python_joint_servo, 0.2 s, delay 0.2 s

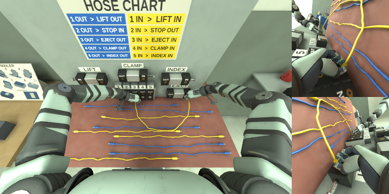R joints 96 42 29 61 -10 -46 -131, 580 -317 903, 35 3 -94, -8 100 0, 6, tips 14 31 103, 22 50 105, 6 49 105, -9 36 47. L joints 92 23 42 77 1 -13 -120, 571 79 866, 35 0 -94, 0 100 0, 7, tips 13 -30 103, 19 -49 105, 7 -49 105, -8 -34 53. Torso joints 824. Base. Head 0 54. Camera 131 -1 1547, 58 0 -81, 0 -100 0
right.servo_j([1.683, 0.735, 0.507, 1.067, -0.173, -0.804, -2.279])
right.gripper.move(0.006)
right.move_thumb(0.014, 0.031, 0.103)
right.move_index(0.022, 0.050, 0.105)
right.move_middle(0.006, 0.049, 0.105)
right.move_ring(-0.009, 0.036, 0.047)
left.servo_j([1.599, 0.402, 0.728, 1.338, 0.010, -0.226, -2.096])
left.gripper.move(0.007)
left.move_thumb(0.013, -0.030, 0.103)
left.move_index(0.019, -0.049, 0.105)
left.move_middle(0.007, -0.049, 0.105)
left.move_ring(-0.008, -0.034, 0.053)
torso.move(0.824)
base.move(0.000, 0.000, 0.000)
head.move(0.002, 0.947)

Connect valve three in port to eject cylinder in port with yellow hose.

right.servo_j([1.687, 0.737, 0.504, 1.075, -0.172, -0.805, -2.280])
right.gripper.move(0.000)
right.move_thumb(0.018, 0.065, 0.084)
right.move_index(0.016, 0.031, 0.097)
right.move_middle(0.004, 0.031, 0.095)
left.servo_j([1.601, 0.402, 0.726, 1.330, 0.007, -0.238, -2.099])
left.gripper.move(0.000)
left.move_thumb(0.018, -0.061, 0.088)
left.move_index(0.017, -0.034, 0.098)
left.move_middle(0.004, -0.034, 0.097)
left.move_ring(-0.008, -0.034, 0.051)
